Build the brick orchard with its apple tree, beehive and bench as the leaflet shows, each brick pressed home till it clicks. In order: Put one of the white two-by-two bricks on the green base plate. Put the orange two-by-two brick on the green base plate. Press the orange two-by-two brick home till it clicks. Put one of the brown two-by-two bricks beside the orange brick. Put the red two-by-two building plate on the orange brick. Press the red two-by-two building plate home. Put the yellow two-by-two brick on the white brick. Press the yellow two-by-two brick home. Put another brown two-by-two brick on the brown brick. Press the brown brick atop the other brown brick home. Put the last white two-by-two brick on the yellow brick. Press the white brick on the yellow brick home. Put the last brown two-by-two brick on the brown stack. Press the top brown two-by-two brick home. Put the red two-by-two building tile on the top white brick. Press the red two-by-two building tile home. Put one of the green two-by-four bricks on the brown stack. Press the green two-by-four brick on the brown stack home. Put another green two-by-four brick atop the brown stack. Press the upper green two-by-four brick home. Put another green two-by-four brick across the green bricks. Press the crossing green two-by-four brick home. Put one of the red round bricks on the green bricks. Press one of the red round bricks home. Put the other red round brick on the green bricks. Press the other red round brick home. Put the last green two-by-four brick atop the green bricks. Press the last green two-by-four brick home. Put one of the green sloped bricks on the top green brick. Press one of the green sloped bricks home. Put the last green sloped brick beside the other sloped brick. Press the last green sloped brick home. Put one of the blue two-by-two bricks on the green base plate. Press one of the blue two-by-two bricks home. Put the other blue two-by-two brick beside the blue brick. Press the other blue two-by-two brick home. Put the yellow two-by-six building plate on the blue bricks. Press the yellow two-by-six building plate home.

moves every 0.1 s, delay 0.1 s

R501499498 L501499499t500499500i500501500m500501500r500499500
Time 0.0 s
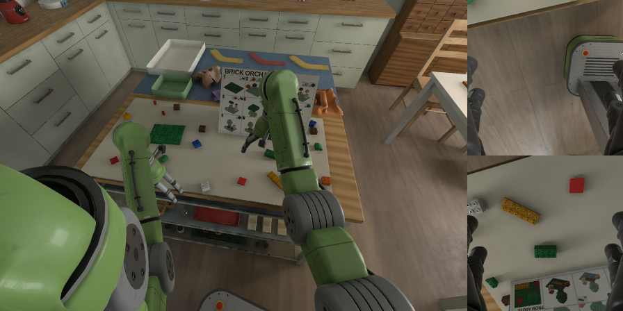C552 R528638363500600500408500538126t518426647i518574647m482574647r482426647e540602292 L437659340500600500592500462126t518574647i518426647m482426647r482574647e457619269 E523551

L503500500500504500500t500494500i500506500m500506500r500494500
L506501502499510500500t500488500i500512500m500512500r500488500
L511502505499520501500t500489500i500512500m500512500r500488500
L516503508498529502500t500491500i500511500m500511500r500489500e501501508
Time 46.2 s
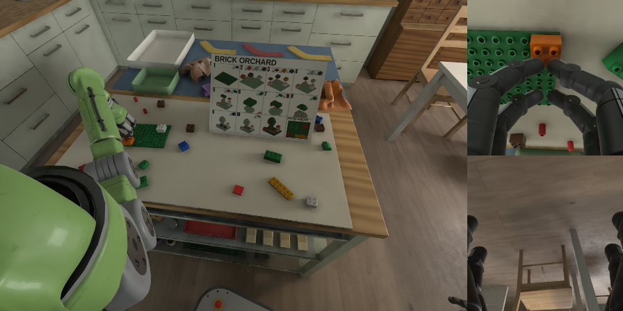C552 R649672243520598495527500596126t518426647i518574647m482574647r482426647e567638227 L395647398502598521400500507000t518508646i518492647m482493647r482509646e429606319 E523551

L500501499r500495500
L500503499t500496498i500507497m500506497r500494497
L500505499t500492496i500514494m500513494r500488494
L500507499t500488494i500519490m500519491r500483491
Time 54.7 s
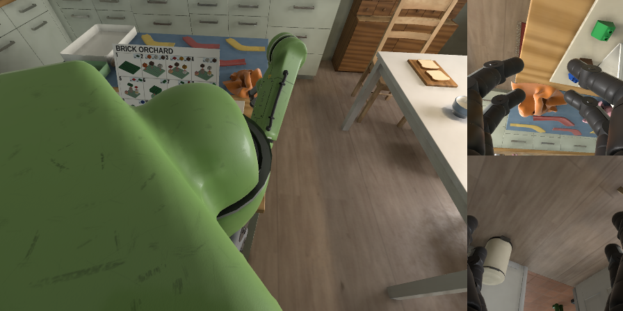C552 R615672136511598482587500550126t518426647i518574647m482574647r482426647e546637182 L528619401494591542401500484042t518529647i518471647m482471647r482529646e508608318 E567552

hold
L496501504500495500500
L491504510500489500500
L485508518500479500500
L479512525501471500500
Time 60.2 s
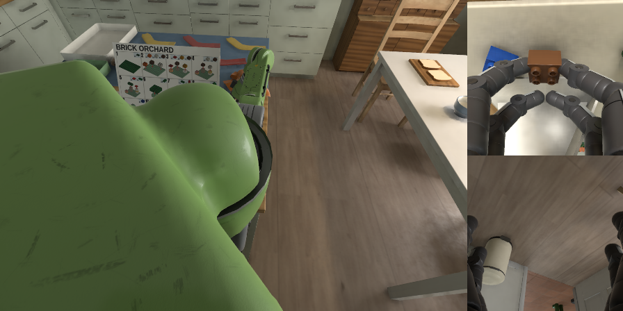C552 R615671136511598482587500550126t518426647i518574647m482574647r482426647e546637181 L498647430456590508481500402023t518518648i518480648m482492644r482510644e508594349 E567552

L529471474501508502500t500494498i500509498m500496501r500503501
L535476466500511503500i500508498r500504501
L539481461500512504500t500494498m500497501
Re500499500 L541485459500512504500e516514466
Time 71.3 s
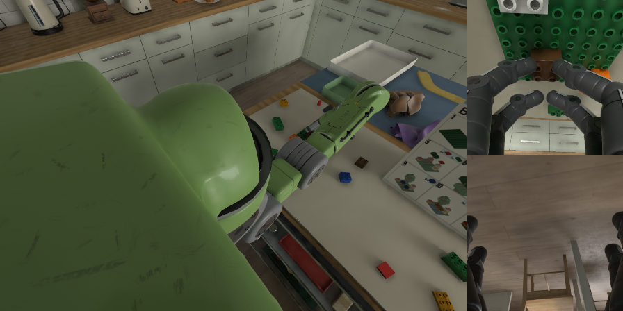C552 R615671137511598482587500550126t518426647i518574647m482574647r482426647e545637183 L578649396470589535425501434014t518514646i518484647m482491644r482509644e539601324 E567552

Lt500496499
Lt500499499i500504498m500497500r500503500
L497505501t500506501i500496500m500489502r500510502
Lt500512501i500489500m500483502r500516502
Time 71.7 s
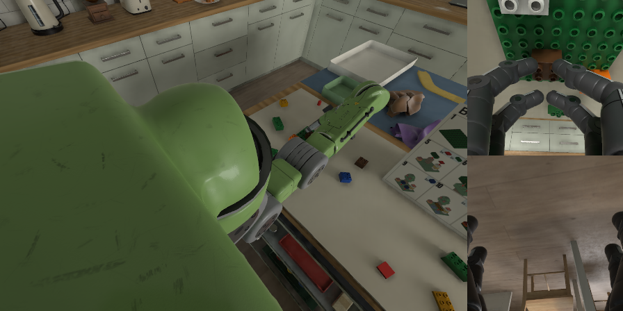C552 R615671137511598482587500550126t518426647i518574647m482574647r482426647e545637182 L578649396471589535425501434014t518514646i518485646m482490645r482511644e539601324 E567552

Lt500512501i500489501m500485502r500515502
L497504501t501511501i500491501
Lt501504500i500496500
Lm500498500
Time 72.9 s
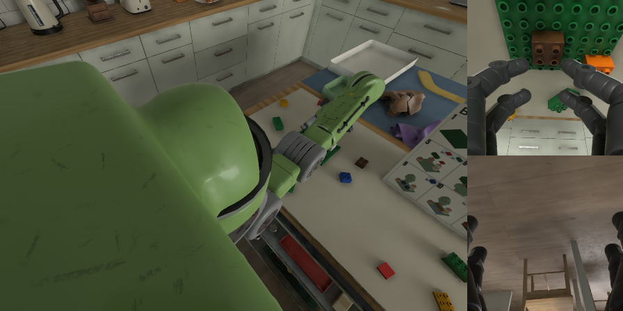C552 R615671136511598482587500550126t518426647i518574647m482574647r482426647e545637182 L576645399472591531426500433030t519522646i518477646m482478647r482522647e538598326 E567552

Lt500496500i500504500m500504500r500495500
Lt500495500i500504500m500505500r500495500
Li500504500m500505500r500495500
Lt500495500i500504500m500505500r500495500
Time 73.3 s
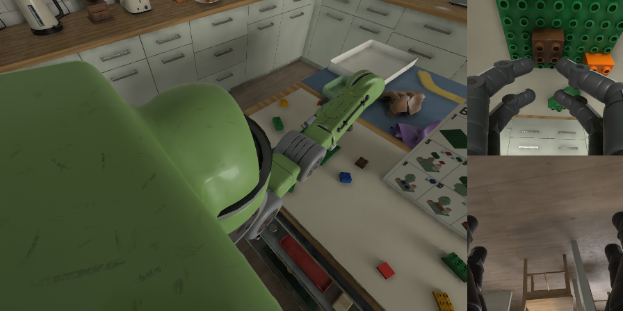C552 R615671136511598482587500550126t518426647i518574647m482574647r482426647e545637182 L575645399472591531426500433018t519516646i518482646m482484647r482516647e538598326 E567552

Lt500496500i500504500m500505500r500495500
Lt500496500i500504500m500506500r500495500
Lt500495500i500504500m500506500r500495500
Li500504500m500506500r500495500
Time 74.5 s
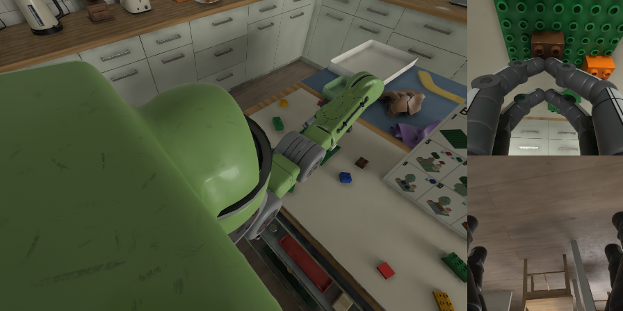C552 R615671136511598482587500550126t518426647i518574647m482574647r482426647e545637182 L575647399472591531426500433000t519506647i518493647m482494648r482506647e538599326 E567552

L498510500i500514493m500517491r500483491
L498510500t500488494i500515493m500519490r500481490
hold
hold
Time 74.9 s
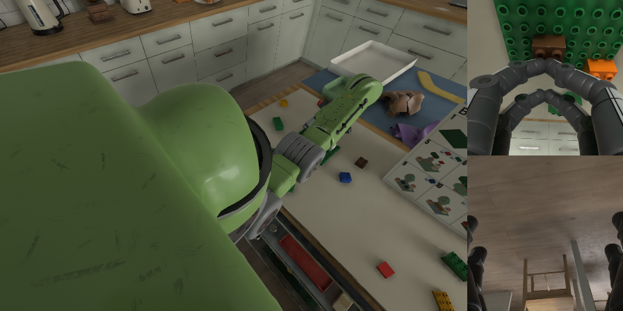C552 R615671137511598482587499550126t518426647i518574647m482574647r482426647e546637183 L576648400473591531426501433000t518504646i518494645m482495647r482505647e538599327 E567552

E494500
E474500
E442500
E408500
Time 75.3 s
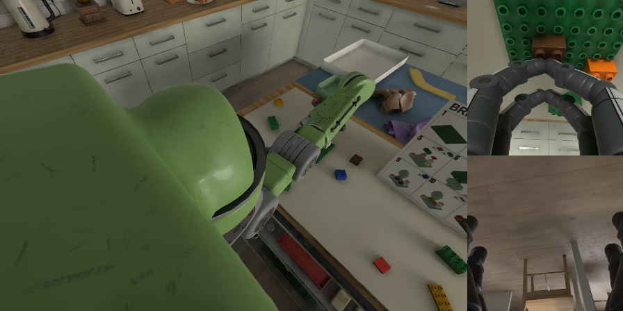C552 R620671143512598483584500555126t518426647i518574647m482574647r482426647e548637185 L567648404472591530429501429000t518504646i518494645m482495647r482505647e533599329 E564552

E383500
E375500
E386500
E415500
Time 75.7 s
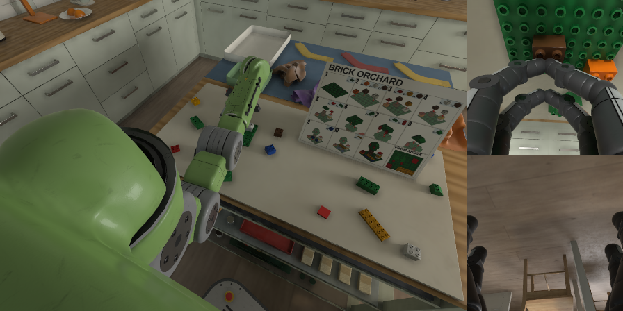C552 R648671216519598491545500590126t518426647i518574647m482574647r482426647e565637216 L470648413460591511475501403000t518504646i518494645m482495647r482505647e479599332 E534552

E450500
hold
hold
hold
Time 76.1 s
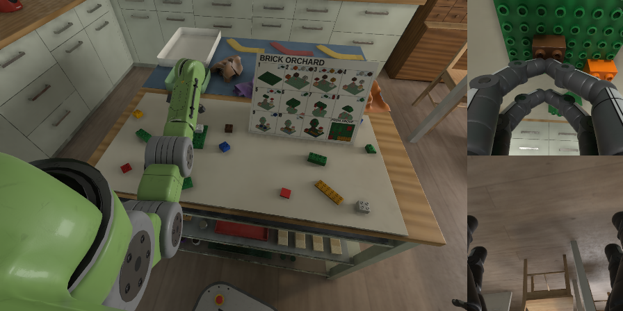C552 R649671241520598495529500596126t518426647i518574647m482574647r482426647e566637227 L440648406459591504492501400000t518504646i518494645m482495647r482505647e462599327 E524552

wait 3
L499503498
L499497498
L498493499
L499490499r500482491
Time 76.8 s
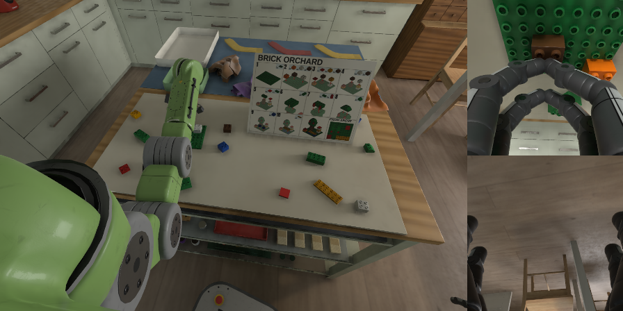C552 R649671241520598494528500596126t518426647i518574647m482574647r482426647e567637226 L439647404459591503492500400000t518504646i518493646m482495647r482505647e462599326 E524552

L500488498
L500489497
L500493499
hold
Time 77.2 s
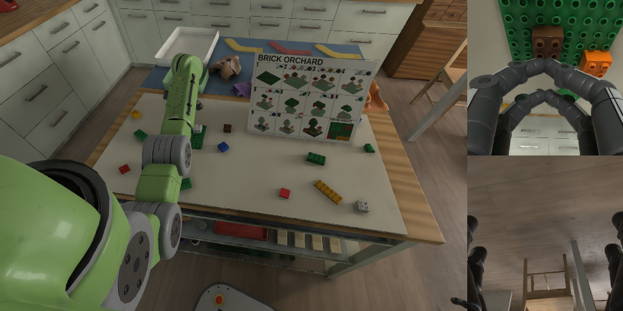C552 R649671241520598495528500596126t518426647i518574647m482574647r482426647e567637226 L439643404459591504492500400000t518504646i518493646m482495647r482505647e462597326 E524552

hold
L499499499
Lt500489495i500515493m500518491
Lt500500501i500505499m500507497r500493497
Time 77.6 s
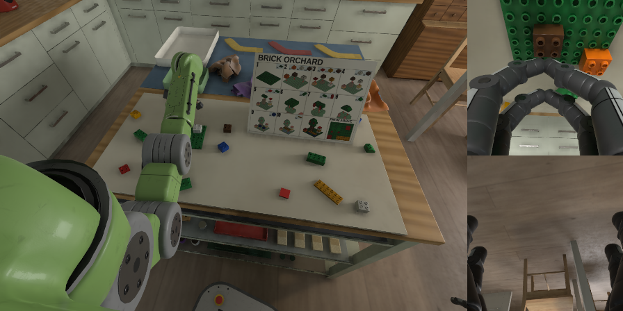C552 R649671241520598494528500596126t518426647i518574647m482574647r482426647e567637226 L439643404459591503492500400000t518504646i518493646m482495647r482505647e462597325 E524552

Lt500524507i500478507m500479506r500521506
L500500499t500549506i500460507m500452505r500549505
Lt500560499i500437499m500435499r500563500
Lt500545494m500452495r500548495
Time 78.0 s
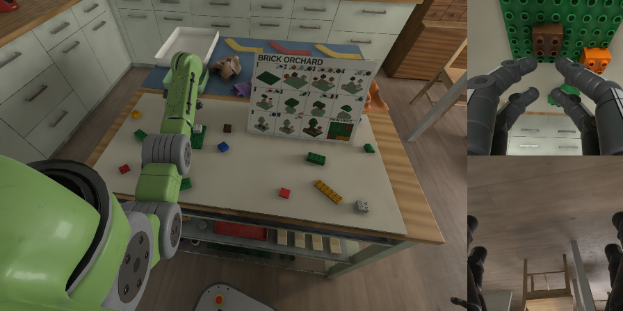C552 R649671241520598494528500596126t518426647i518574647m482574647r482426647e567637226 L439643404459591503492500400057t518539654i518467653m482465654r482535654e462597326 E524552

Lt500524493i500470493m500472493r500528493
Lt500508497
Lt500504499r500505498
Lt500501500
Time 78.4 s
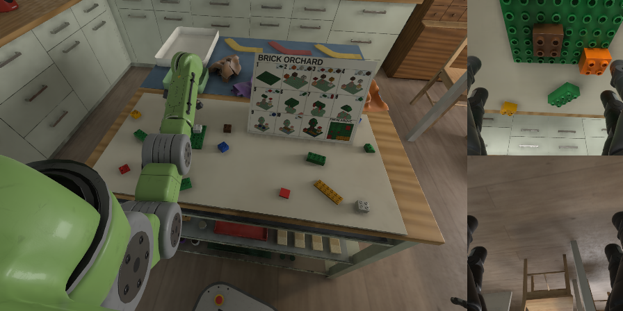C552 R649671241520598494528500596126t518426647i518574647m482574647r482426647e567637226 L439643404459591503492500400126t518573647i518427647m482427647r482573647e462597326 E524552

Lt500501500i500499500
L499499498t500494500i500503500m500502500r500498500
L495498496500503498500t500489500i500509500m500508500r500492500
L489496492500506497500t500489500i500512500m500512500r500488500
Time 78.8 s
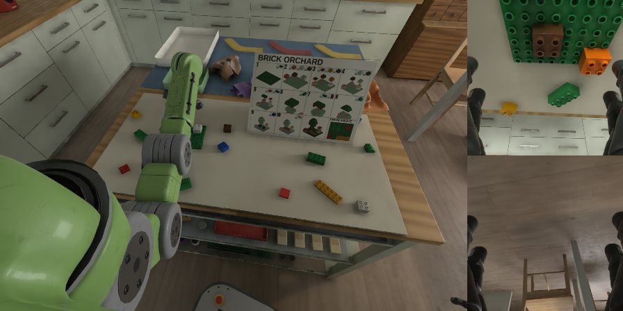C552 R649671241520598494528500596126t518426647i518574647m482574647r482426647e567637226 L439643404459591503492500400126t518570647i518429647m482428647r482572647e462597325 E524552

L478493484499511495500t500491500i500511500m500511500r500489500
L468491475498516492500t500494500i500511500m500511500r500489500
L461493466497520490500t500495500i500511500m500511500r500489500
L458497460496522489500t500495500i500511500m500511500r500489500
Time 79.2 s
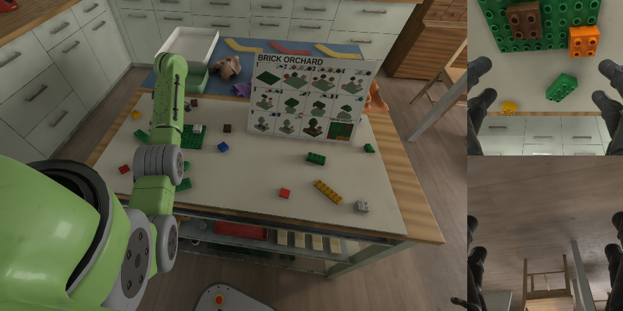C552 R649671241520598494528500596126t518426647i518574647m482574647r482426647e567637226 L429640396469595509473500404099t518558647i518443647m482442647r482557647e454602315 E524552

L457501457495523490500t500494499i500511499m500511499r500489499
L458505456494523490500t500493499i500512494m500511496r500489496e475509475
L460510455493522490500t500492499i500512489m500512491r500488491e477507478
L462514456492521491500t500492499i500513485m500513485r500487485e479506482
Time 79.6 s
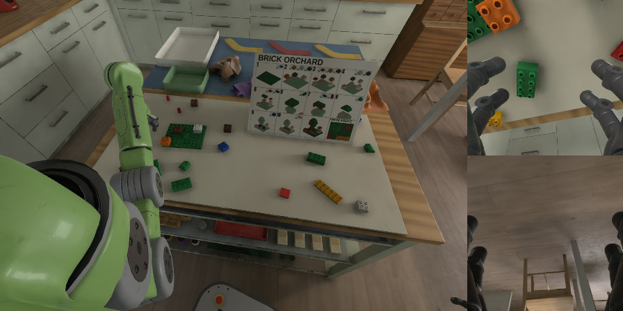C552 R649671241520598495528500596126t518426647i518574647m482574647r482426647e567637226 L412641379487599510443501418076t518550646i518459643m482457645r482543645e444606303 E524552

L467517459492519492500t500491496i500510490m500511488r500489488e483505485
L474520465493517494500t500491492i500504494m500503493r500497493e486506488
L483517477495512496500t500491489i500502499m500503498r500497498e491505493
L491513486496507498500t500489489i500501499m500499500r500501500e495504497
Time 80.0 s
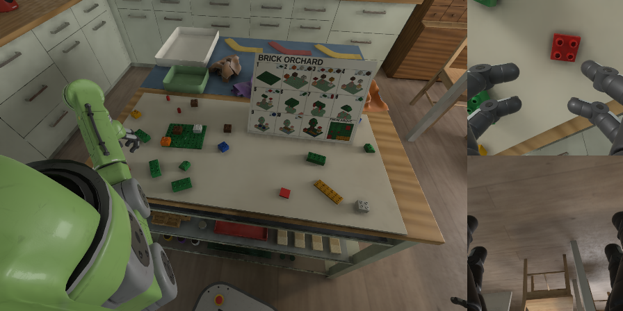C552 R649671241520598495528500596126t518426647i518574647m482574647r482426647e567637226 L400649363499600503423501436053t518539640i518470631m482469631r482531631e438609298 E524552

L497506494498503499500t500493498i500505498m500503498r500497498e498502499
Lt500503503i500501500m500502500r500498500e499501500
Lt500502499
Lt500498495
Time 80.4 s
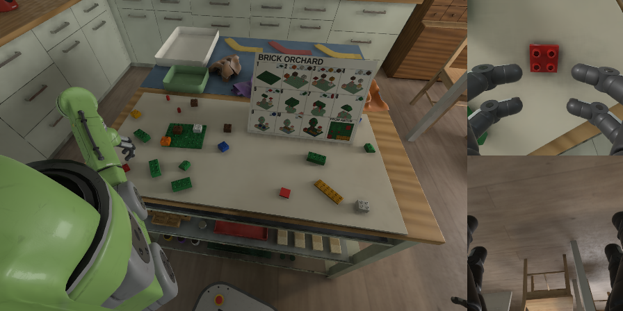C552 R649670241520598494528500596126t518426647i518574647m482574647r482426647e567636226 L399651361501600500420501439046t518534637i518472630m482471631r482529631e438609298 E524552

L500500499t500495495
L500505500t500498499i500503499m500504499r500496499
L500510501500499501500t500500499i500499500m500500499r500500499
L500515501t500499499i500499500
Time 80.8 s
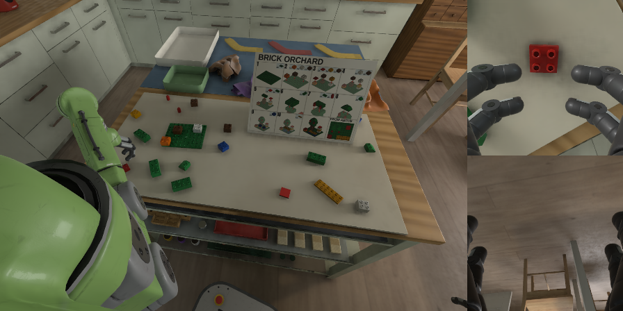C552 R649670241520598494528500596126t518426647i518574647m482574647r482426647e567637226 L399652361500600500421500439042t518530632i518473630m482473631r482527631e438610298 E524552

L500517500m500498500r500502500
L500514499
L499509499
L500504499
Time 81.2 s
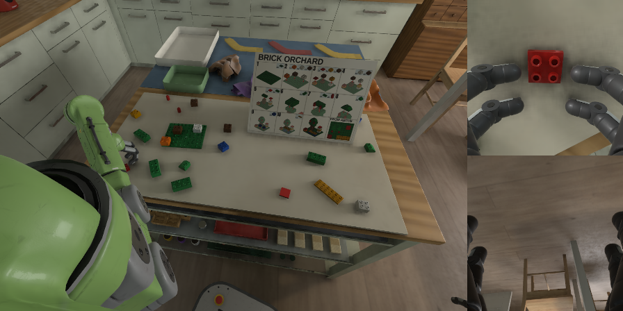C552 R649670241520598494528500596126t518426647i518574647m482574647r482426647e567636226 L399659361500600500421500439042t518529631i518471630m482471630r482529630e438614297 E524552

hold
hold
hold
Lt500494500i500505500m500505500r500495500
Lt500488500i500511500m500511500r500489500
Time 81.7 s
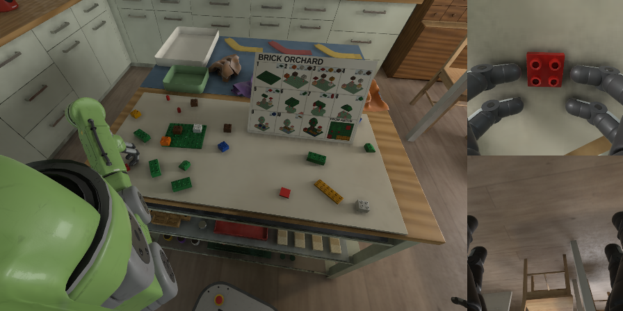C552 R649670241520598494528500596126t518426647i518574647m482574647r482426647e567636226 L399660361500600500421500439042t518529630i518471630m482471630r482529630e438614297 E524552

Lt500488500i500512500m500512500r500488500
Lt500499500i500501500m500501500r500499500
Lt500503499i500501499m500500499r500500499
Lt500501499i500503498m500500499r500500499
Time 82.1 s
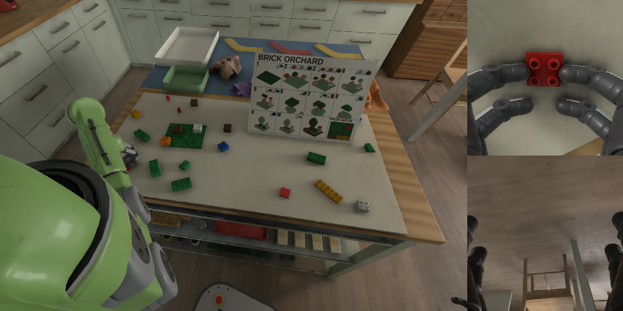C552 R649670241520598494528500596126t518426647i518574647m482574647r482426647e567637226 L399659362500600500421500439027t518520631i518478631m482480630r482520630e438614298 E524552

hold
Lt500496501i500504501m500504501r500496501
Lt500499500i500499501m500504501r500496501
Lt500498500i500502500m500501500r500499500
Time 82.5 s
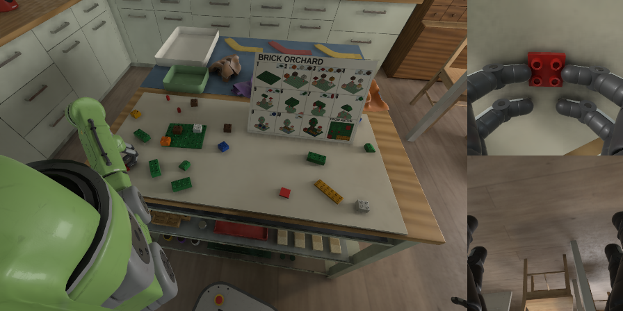C552 R649670241520598494528500596126t518426647i518574647m482574647r482426647e567636226 L399659361500600500421500439025t518520631i518480631m482483631r482517631e438614298 E524552

Lt500497499i500503499m500501499r500499499
L500498499
L500494499
L503486501500502500500
L509475503500506500500
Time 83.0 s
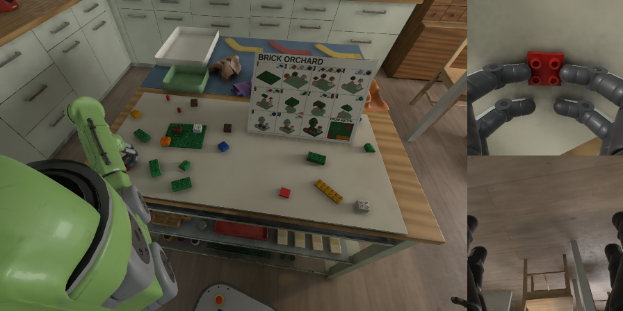C552 R649670241520598494528500596126t518426647i518574647m482574647r482426647e567636226 L399658361500600500421500439023t518519631i518480631m482483630r482517630e438612298 E524552

L521470507500511499500
Re500501500 L536473512500516499500e513477503
Re500502500 L540480513500517499500e515479502
L533488510500514500500e513485502
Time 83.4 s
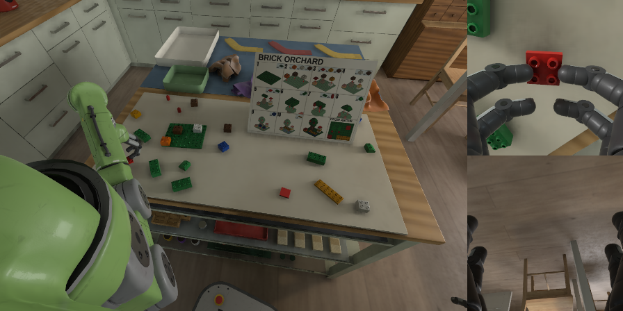C552 R649671241520598494528500596126t518426647i518574647m482574647r482426647e567637226 L410647366500600500411500454021t518518630i518482630m482483630r482517630e443605299 E524552

Re500499500 L521495506500509499500e508492502
L508498502500504499500
hold
L499499499
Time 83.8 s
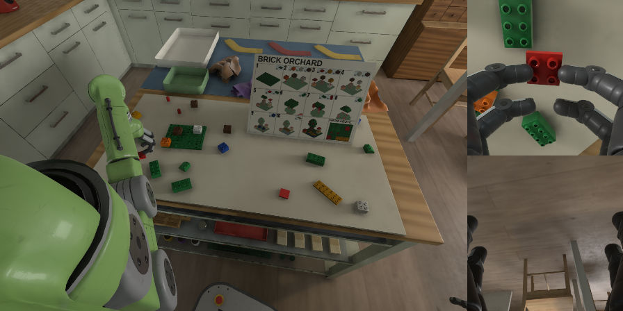C552 R649672241520598494528500596126t518426647i518574647m482574647r482426647e567638226 L417646368500600500407500464021t518518630i518482630m482483630r482517630e445604299 E524552

hold
hold
hold
L501499500
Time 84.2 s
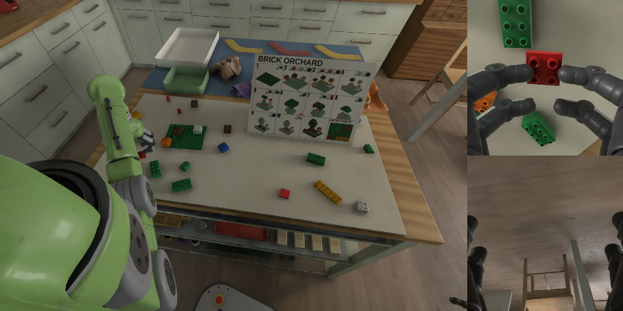C552 R649672241520598494528500596126t518426647i518574647m482574647r482426647e567638226 L417646368501600500407500464021t518518630i518482630m482483630r482517630e445604299 E524552

hold
hold
hold
B502504500
B509514500
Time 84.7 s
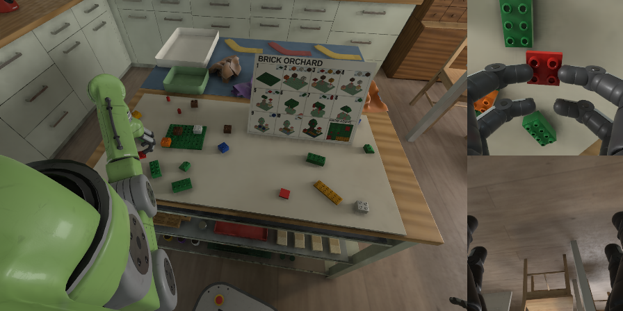C552 R649672241520598494528500596126t518426647i518574647m482574647r482426647e567638227 L417646368501600500407500464021t518518630i518482630m482483630r482517630e444604300 E524552

B518527500
B523535500
B522534500
B516525500
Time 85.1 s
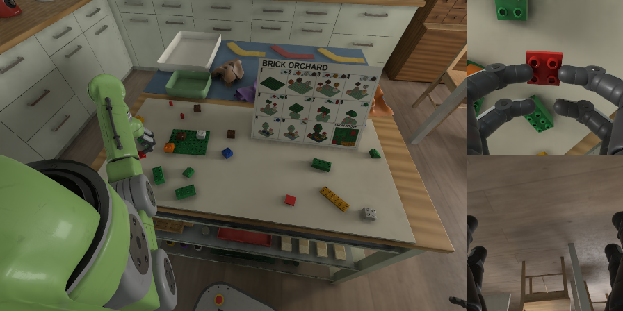C552 R648672242520598495528499596126t518426647i518574647m482574647r482426647e565638229 L417646369500600500407500464021t518518630i518482630m482483630r482517630e443604302 E524552

hold
hold
hold
hold
